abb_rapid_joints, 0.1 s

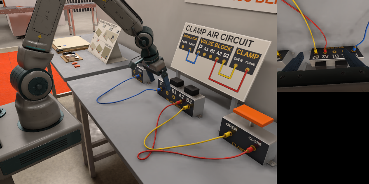R joints -4 21 -28 119 28 25 -36, 534 -159 181, 34 -9 -94, 15 99 -4, 110. Torso joints 576. Base. Camera -99 -787 599, 56 69 -46, 77 -63 -1
MoveAbsJ [-4.1,20.8,-27.6,118.7,28.4,24.8,-35.8], vmax, fine, tool0;
g_MoveTo 109.9;
Set_torso [575.8];
Set_base [0.0,0.0,0.0];

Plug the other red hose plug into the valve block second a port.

Stop;
